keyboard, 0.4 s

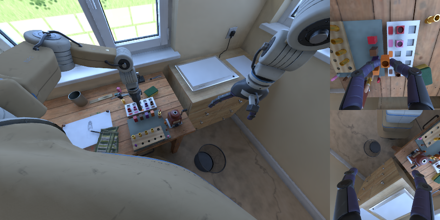R 255 365 228, 0 100 0, -93 0 37, 126, tips 0 -74 146, 0 74 147. L -160 562 384, 0 100 -1, -37 1 93, 15, tips 0 17 146, 0 -15 146. Base. Camera 663, 0 84 54, 100 0 0

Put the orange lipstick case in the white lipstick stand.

L> a10 f16 w38 x15
